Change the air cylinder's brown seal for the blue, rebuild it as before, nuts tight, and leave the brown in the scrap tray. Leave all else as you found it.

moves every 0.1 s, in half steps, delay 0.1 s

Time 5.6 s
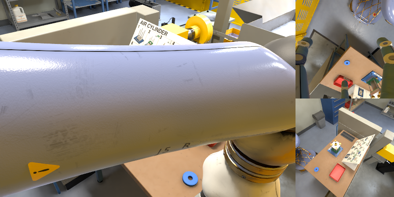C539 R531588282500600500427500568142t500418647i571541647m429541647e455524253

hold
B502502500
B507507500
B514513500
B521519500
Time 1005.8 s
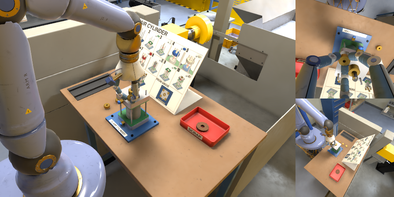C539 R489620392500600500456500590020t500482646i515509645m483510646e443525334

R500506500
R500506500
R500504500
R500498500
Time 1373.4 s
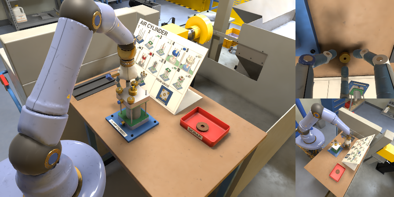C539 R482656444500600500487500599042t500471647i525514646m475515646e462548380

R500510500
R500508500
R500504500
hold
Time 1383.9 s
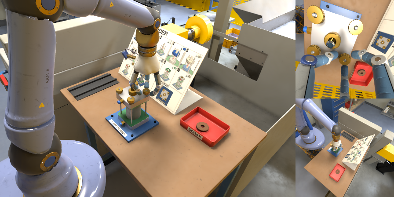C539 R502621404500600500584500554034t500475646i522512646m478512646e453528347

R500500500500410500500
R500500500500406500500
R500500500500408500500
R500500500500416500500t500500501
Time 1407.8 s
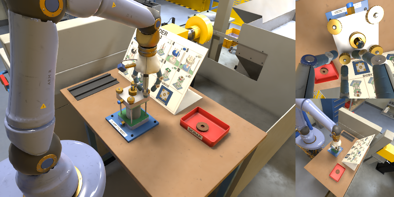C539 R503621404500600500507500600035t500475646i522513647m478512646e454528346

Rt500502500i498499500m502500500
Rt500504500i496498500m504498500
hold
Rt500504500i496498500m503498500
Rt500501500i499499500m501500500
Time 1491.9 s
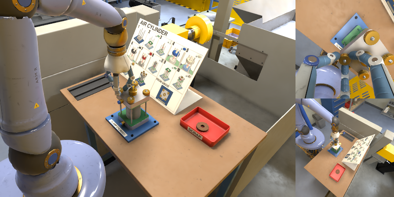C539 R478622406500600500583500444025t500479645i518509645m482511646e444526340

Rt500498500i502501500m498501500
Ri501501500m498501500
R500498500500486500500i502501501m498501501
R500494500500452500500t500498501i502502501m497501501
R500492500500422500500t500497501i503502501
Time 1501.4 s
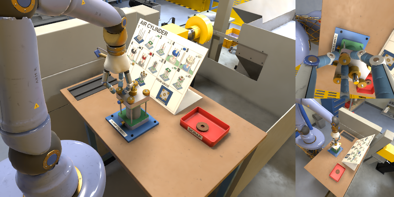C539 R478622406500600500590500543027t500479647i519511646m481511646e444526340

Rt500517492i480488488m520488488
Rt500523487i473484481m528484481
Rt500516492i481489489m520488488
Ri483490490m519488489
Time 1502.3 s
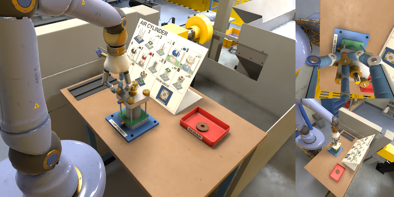C539 R478622406500600500595500531020t500482646i516507645m485511645e444526340

R500498500500532500500t500516492i480492489m518485488
R500498498500530500500t500518491i477492487m519483487
R500498498500524500500t500519489i475492485m521481484
R500498498500518500500t500519490m520481485
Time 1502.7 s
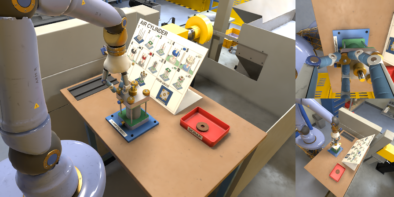C539 R478622406500600500599500511020t500483646i517506645m486512645e444526340

R502498500500514500500t500518490i474494485m519481485
R502498500500510500500m519481486
R502498500500510500500
R502498500500512500500
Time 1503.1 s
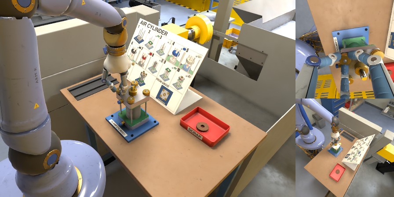C539 R478622406500600500600500502020t500483645i517506645m484509645e444526340

R502498500500512500500i473495485m520485486
R502498500500510500500
R502498500500510500500
R500498500500510500500
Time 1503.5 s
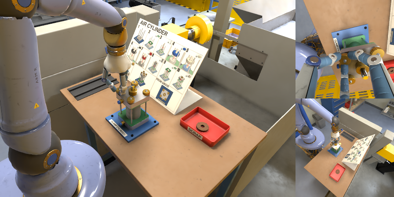C539 R478622406500600500600500494020t500483645i517506645m484509645e444526340

R500498498500512500500
R502498498500512500500i473496485
R502498500500510500500
R500500500500498500500
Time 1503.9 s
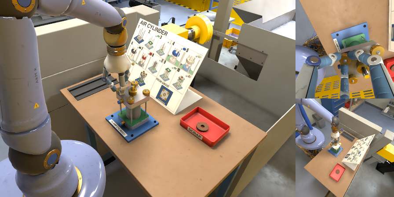C539 R478622406500600500599500487020t500483645i517507645m484509645e444526340

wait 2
Ri472496485m521485486
hold
Rt500513493i480493489m516488490
Rt500505498i492499497m506496497
Rt500499500i501500500m499500500
Rt500499500i501501500m499500500
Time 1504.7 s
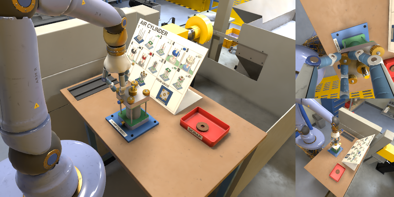C539 R478622406500600500599500489021t500482646i518507645m483509645e444526340

Rt500498500i501501500m499500500
Rt500498500i501502500m498501500
Rt500497500i502503500m497502500
hold
Rt500497500
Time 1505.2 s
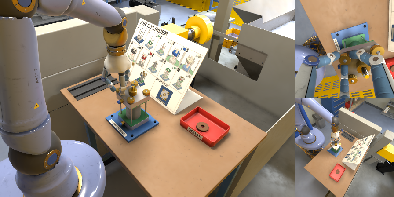C539 R478622406500600500599500489028t500478646i520510646m480511646e444526340

Rt500497500i501502500m498501500
R500498500i501502501m499501501
R500488500t500498501i501502501m499501501
R498476500m499501501
R500466498
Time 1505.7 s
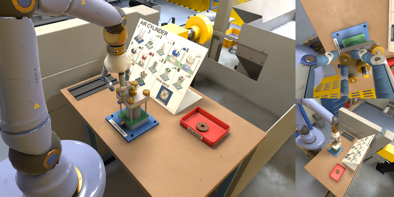C539 R478620406500600500599500489034t500475646i522512647m478512647e444526339

R502460496
R507458493500502500500
R514460485500504500500
R523476470500508500500
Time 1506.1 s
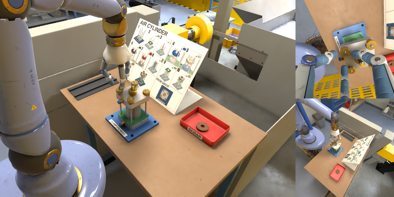C539 R479611405500600500599500488035t500474647i522512647m478512647e442525335

R531494457500510500500
R537500454500508500500
R538504460500508500500
R529518471498508500500
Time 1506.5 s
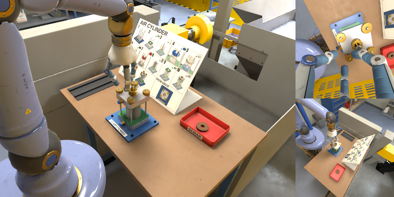C539 R486610396500600501598500482035t500474647i522512647m478512647e441525331

R516534480498506500500
R507540491
R504540498
R502536502
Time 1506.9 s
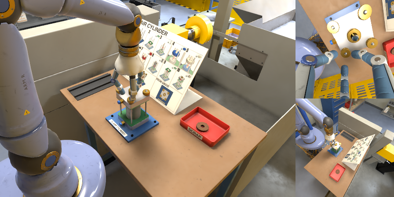C539 R489617393500600500598500478035t500474647i522512647m478512647e443525333

R500528500
R500514498
hold
hold
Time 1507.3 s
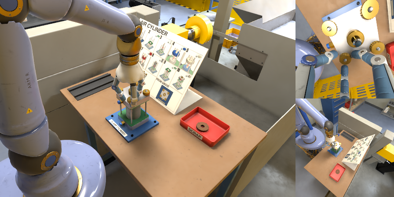C539 R489622393500600500598500478035t500474647i522512647m478512647e444525334

hold
Rt500505500i496498500m505498500
hold
Rt500505500i495497500m505497500
Rt500509496i488493494m512493494
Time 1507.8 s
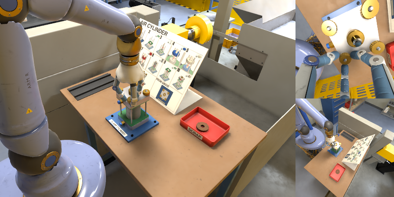C539 R489622393500600500598500478027t500479647i519511647m482511647e444525334

Rt500517491i478488487m521488487
Rt500510496i486492493m511494494
R500498500500508500500
R500498500500522500500t500511495i484491491m514493493
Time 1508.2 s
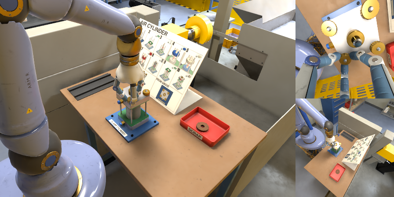C539 R489622393500600500597500476021t500481646i517510646m485508645e444525335

R500498500500530500500m513493493
R500498500500534500500t500510495i485492492m512493493
R500496500500534500500t500509496i486493493m511494494
R500496500500534500500
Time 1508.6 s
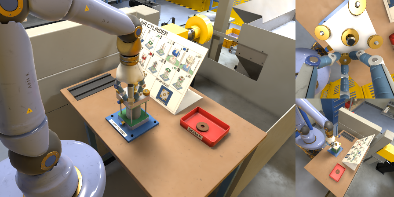C539 R489622393500600500588500453021t500482646i518509646m485509645e444525335

R500498500500534500500
R500498500500534500500
R502498500500532500500
R502498500500532500500
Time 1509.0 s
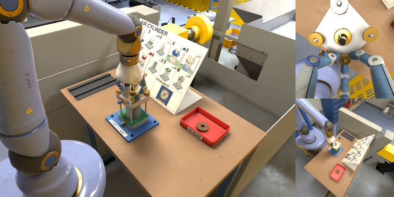C539 R489622393500600500573500432021t500481646i517509646m485508645e444525335

R502496500500534500500
R502496500500534498500t500511495i483492492m514493493
R500498500500534498500t500513493i482491490m516492491
R500498500500534500500i481491489
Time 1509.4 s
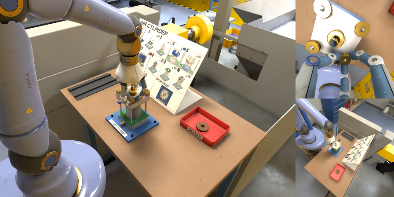C539 R489622393500600500553500415021t500482646i517509646m485508645e444525334

R500498500500526500500t500510495i484493492m513493493
Rt500508496i487494493m511495494
Rt500509496i486493493m512494494
Rt500510495i485493492
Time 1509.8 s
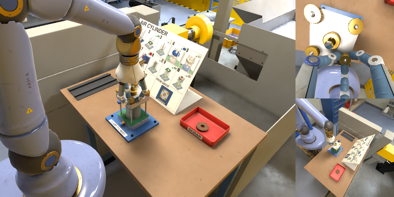C539 R489622393500600500543500410021t500481646i517509646m485508645e444525335

Rt500511495i484492492m513493493
hold
Ri484492491m514493493
R502496498
hold
Rt500512495i483492491m515493492
Rt500514493i481491489m517492490
Rt500515492i479490488m519491489
Rt500512494i483492491m515492492
Rt500504499i494497498m505497498
Rt500499500i501500500m499500500
Rt500499500i501501500m499501500
Rt500498500i501501500m499501500
R500498500t500498500i502501500m499501500
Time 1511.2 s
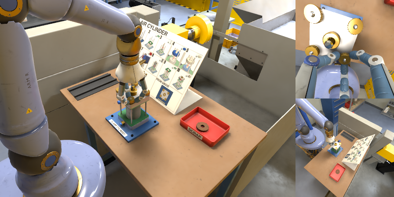C539 R489622393500600500543500410026t500478646i519510646m482509646e444525334

Rt500497500i503502500m497502500
hold
Rm497502500
Rt500499500i501501500m498502500
R500500500500494500500t500499500i501501500m498502500
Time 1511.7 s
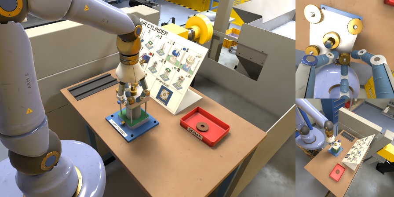C539 R489622393500600500543500410032t500476646i521512646m479511646e443525334

R500500500500462500500t500499500
R500500500500428500500t500499500
R500498500500410500500
R500498500500406500500
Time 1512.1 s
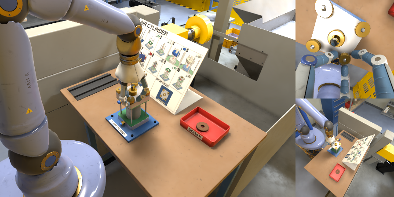C539 R489622393500600500573500432035t500475646i522512646m478513646e443525334

R500500500500408500500
R500500500500416502500
R500500500500450502500
R500500500500484500500
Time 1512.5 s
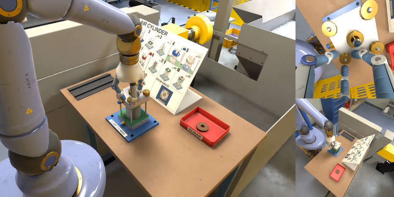C539 R489621393500600500599500489035t500474646i522512646m478513646e444525334

hold
hold
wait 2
R500502500
hold
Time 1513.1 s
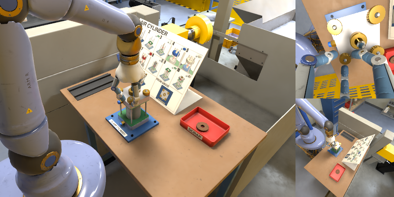C539 R489622393500600500600500492035t500474646i522512646m478513646e444525334

hold
hold
Rt500504500i496498500m503498500
hold
Rt500504500
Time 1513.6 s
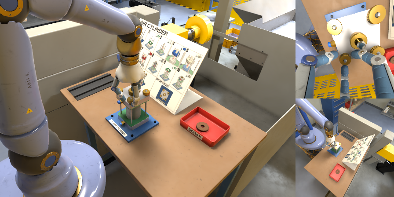C539 R489622393500600500600500492030t500477646i520511646m480512646e444525335

Rt500503500i497498500m503498500
Rt500504498i494497497m505497498
Rt500515493i480489489m519489490
Rt500520489i474485483m524486484
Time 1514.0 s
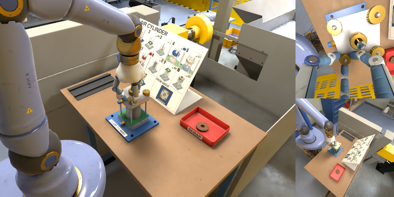C539 R489622393500600500600500492022t500482645i517510646m484509645e444525335

Rt500516492i477487486m521488487
R500498498500508500500t500516492i478486486
R500498500500524500500m519489488
R500498500500536500500
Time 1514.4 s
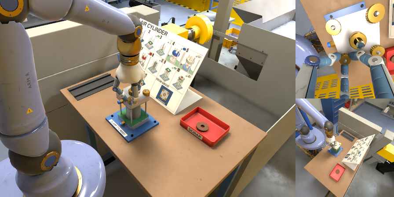C539 R489622393500600500599500484020t500482645i517509645m485509644e444525335

R500498500500540500500i478487486
R500498500500540500500
R500496500500538500500
R500496500500538500500
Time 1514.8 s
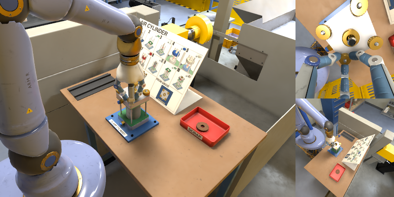C539 R489622393500600500589500455020t500482645i517509645m485509644e444525335

R500496500500538500500t500515492i478488486m517489489
R502496500500538500500
R502496500500540500500
R500496500500540498500t500517491i476488485m519488487
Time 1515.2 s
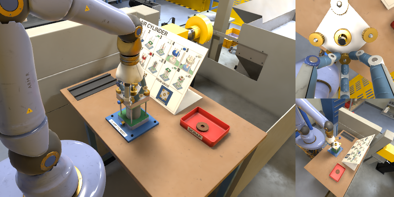C539 R489622393499600500572501431020t500482645i517508645m486509644e444525335

R500496500500538498500t500520489i473486482m522486485
R500496500500538500500t500523487i470485478m525484481
R502498500500540500500t500524486i468484477m525483480
R502498500500532500500t500523486m524482481
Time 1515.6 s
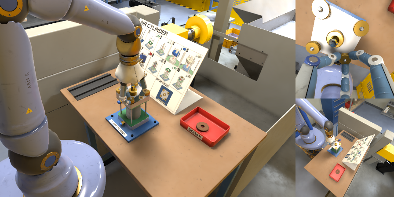C539 R489622393500600500549500413020t500482645i517508645m487509644e444525334

Rt500523487i469485478
Rm523482482
hold
R500500500
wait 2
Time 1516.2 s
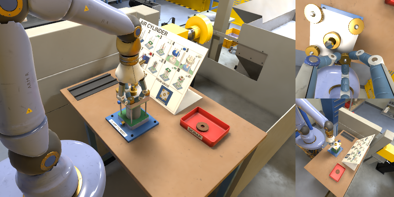C539 R489622393500600500544500410020t500482645i518508645m486509644e444525334

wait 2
Rt500518490i474488483m519486486
Rt500507497i489495495m508494496
Rt500499500i500500501m499500500
Rt500499500i501500500m499500500
Rt500499500i501501500m499500500
Rt500498499i501501499m499501499
Rt500498500m498501500
Rt500498500i501501500m498501500
Rt500499500i501501500
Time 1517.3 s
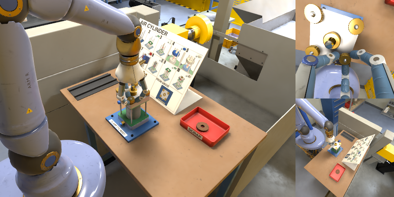C539 R489622393500600500544500410028t500478645i520510646m483512645e444525334

R500498500t500498501i501502501m497501501
R500494500t500498501i501502500m496501501
R500492500t500497501i501502500m496501501
R500490500i501502500m497501501
R500490498i501501501
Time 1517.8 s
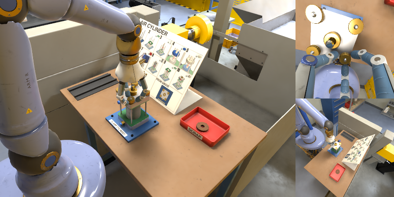C539 R489621393500600500544500410033t500475646i521512646m479513646e443525334

R500492498
R502492500
R502492500
R502490500
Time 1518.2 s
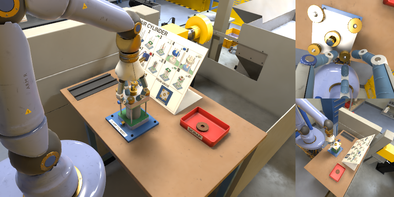C539 R489619393500600500544500410035t500474646i522513647m478513646e443525333

R500490498
R498488498
R498488500
R498488502
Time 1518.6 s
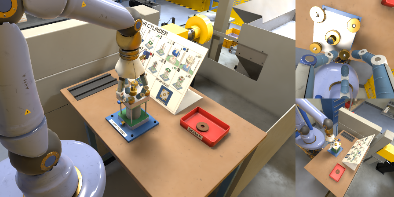C539 R489617393500600500544500410035t500474646i522513647m478513646e442525332

R500486500
R500486500
R502486502
R502484502
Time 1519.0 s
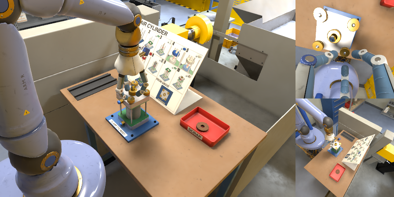C539 R489614393500600500544500410035t500474646i522513647m478513646e442525332

R500484500500496500500
R500486500500484500500
R502488504500472500500
R503490510500468500500
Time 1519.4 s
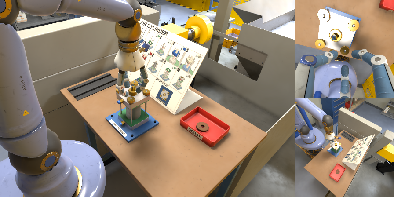C539 R489611393500600500551500414035t500474646i522513647m478513646e441525331

R502492514500466500500
R502494516500466500500
R500498516500466500500
R500500516500464500500
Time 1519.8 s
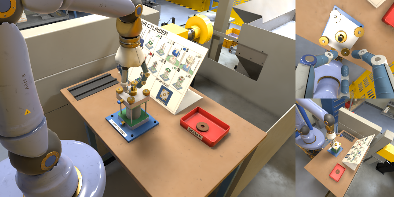C539 R490609396500600500571500430035t500474646i522513647m478513646e443525333

R500500516500464500500
R500498516500464500500
R500498516500464500500
R502500516500464500500
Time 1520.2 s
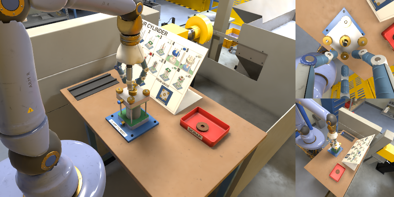C539 R490609400500600500588500452035t500474646i522513647m478513646e444525336

R502500516500462500500
R500500518500462500500
R500500518500464500500
R502500518500464500500
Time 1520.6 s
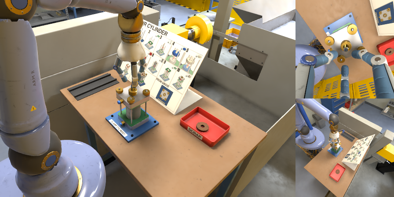C539 R490609404500600500598500479035t500474646i522513647m478513646e446526339

R502500518500462500500
R500502518500462500500
R500500518500464500500
R502498518502464500500
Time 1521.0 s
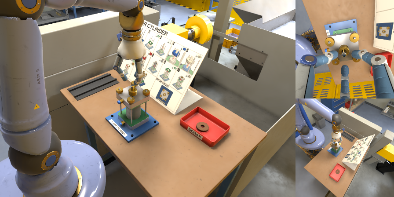C539 R490609408500600499600500508035t500474646i522513647m478513646e447526342

R502500518500464500500
R502500518500464500500
R500500518500464500500
R500500518500464500500
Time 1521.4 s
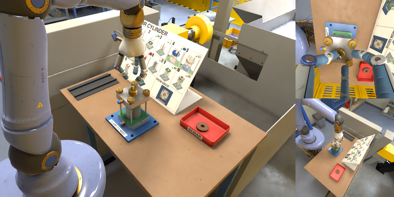C539 R490609412500600500594500535035t500474646i522513647m478513646e449527345

R502500518500464500500
R502500516500466500500
R502502516500466500500
R501506514502466500500
